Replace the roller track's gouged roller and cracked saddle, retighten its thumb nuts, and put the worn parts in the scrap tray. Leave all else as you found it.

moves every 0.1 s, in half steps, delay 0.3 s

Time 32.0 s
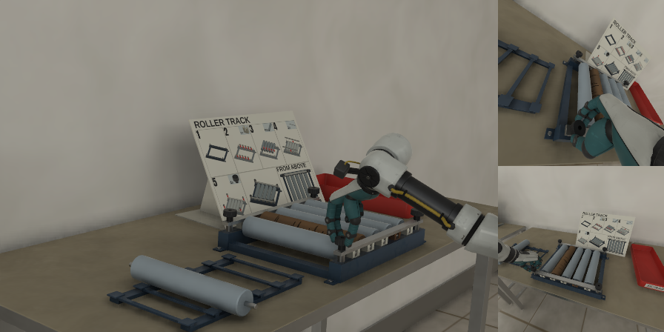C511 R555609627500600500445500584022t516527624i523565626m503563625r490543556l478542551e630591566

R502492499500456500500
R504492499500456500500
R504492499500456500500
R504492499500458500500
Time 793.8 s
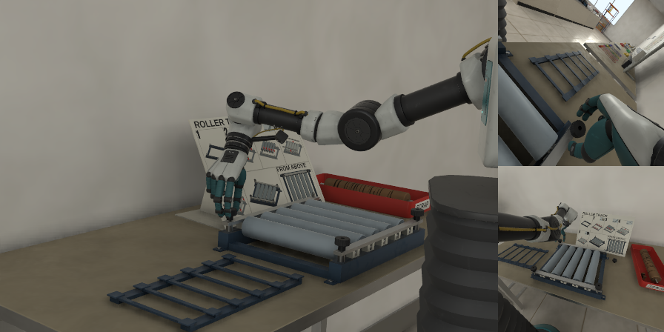C511 R495609674500600500462500407047t515515624i524577625m506578625r490540566l479539559e567553654

Rt500504500i500496500m500495500
Rt500504500i500496500m500495500
Ri500496500m500495500
Rt499504500i500496500m500495500
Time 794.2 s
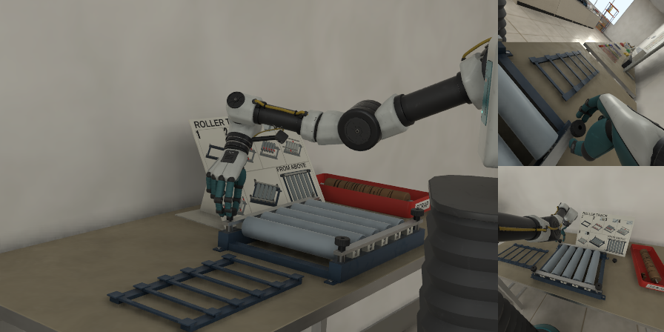C511 R495609674500600500462500408038t516520624i524573625m506573625r490540566l479539559e567552654

Rt499504500i500496500m500495500
Rt500504500i500496500m501500500
Rt500499500i500496500m500501499
Rt500505499i500499500m500496499
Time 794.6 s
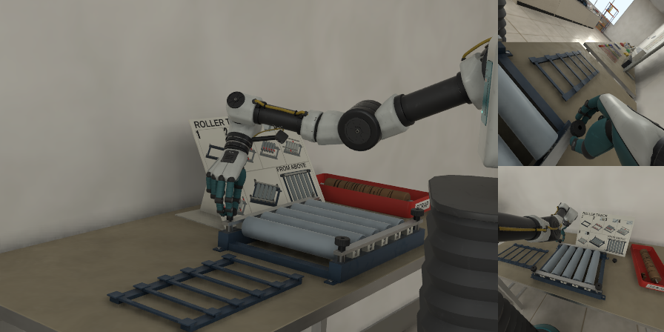C511 R495609674500600500462500408029t515524624i524568625m506568626r490540566l479539559e567552654

Rt502521494i499492497m499488496r500500498l500500498
Rt503531489i498487495m499483494r500500497
Rt503529490i498487496l501500497
Ri498486496r500500497
Rt502529489r500500497l501501498
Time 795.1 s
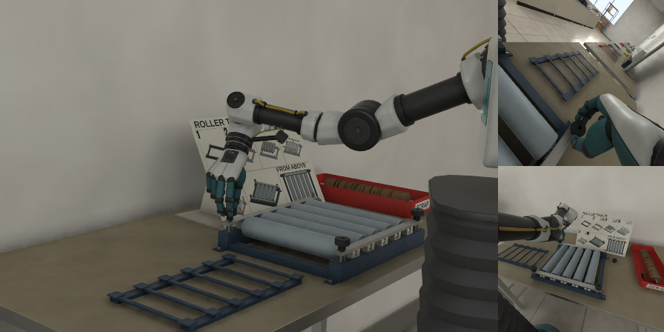C511 R495609674500600500462500408024t515527624i524566625m506566625r490540565l479539558e567552654

Rm500484493l500500498
Rt502531488i498485495r500500497l500500498
R503496497500504500500m500483493l500500498
R503496497500514500500t503532487i498484495r500501497l500501498
R503496497502530499500t503533486m500482492r500501497l500501498
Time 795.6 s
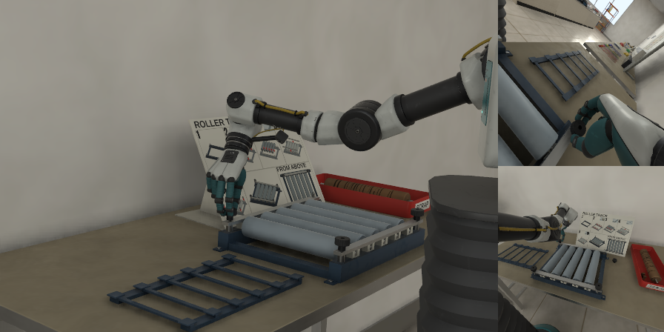C511 R495609674500600500462500408023t516527624i524566625m506566625r490540561l479540555e567553654

R503496497502546499500t503534486i497484494
R503496497500558500500t504535485i497483494m499480491r500501498l500501499
R503496497501564502500t506538482i497481493m498479490l500501499
R503496497501566502500i497482493r500501499
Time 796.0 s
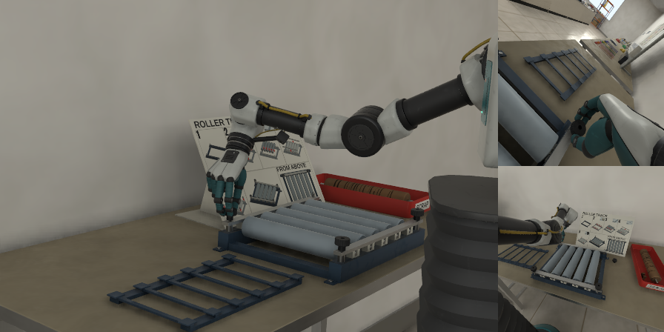C511 R495609674500600500454500411023t515528624i524565625m506566625r490541558l479540553e570557654

R501496498500566500500r499502499
R501496498500566500500
R501496498500566500500
R501496498500566500500
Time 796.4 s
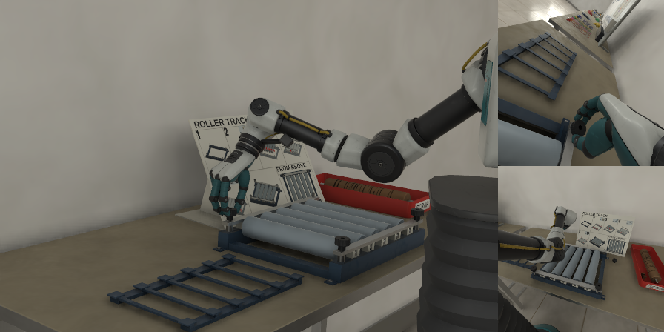C511 R495609674500600500423500436022t513528624i525565625m506566625r490542556l478541551e581570654

R501496498500564500500
R501496498502564499500
R501496498502564499500
R501496498500566500500
